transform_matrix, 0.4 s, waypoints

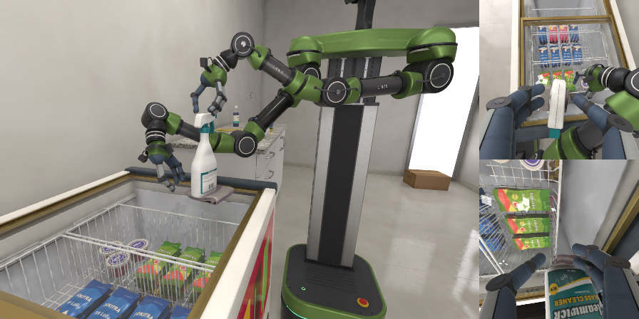R 503 -598 891, -16 33 -93, -98 -15 12, 40, tips 0 -29 146, 12 28 147, -12 28 146. L 468 -498 1137, 49 -9 -87, -18 -98 0, 42, tips 0 29 145, 12 -30 147, -12 -30 147. Camera 1123 -187 1163, -93 -27 -25, -29 96 1
right matrix: 0.099 -0.982 -0.162 0.503 -0.930 -0.149 0.335 -0.598 -0.353 0.118 -0.928 0.891; gripper: 0.040; thumb: 0.000 -0.029 0.146; index: 0.012 0.028 0.147; middle: -0.012 0.028 0.146
left matrix: 0.854 -0.177 0.490 0.468 -0.151 -0.984 -0.092 -0.498 0.498 0.004 -0.867 1.137; gripper: 0.042; thumb: 0.000 0.029 0.145; index: 0.012 -0.030 0.147; middle: -0.012 -0.030 0.147

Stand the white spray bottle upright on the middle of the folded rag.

right matrix: 0.099 -0.982 -0.162 0.503 -0.931 -0.149 0.334 -0.598 -0.352 0.118 -0.928 0.892
left matrix: 0.854 -0.176 0.489 0.517 -0.151 -0.984 -0.090 -0.439 0.497 0.003 -0.868 1.175; gripper: 0.085; thumb: 0.000 0.052 0.145; index: 0.012 -0.051 0.146; middle: -0.012 -0.051 0.146
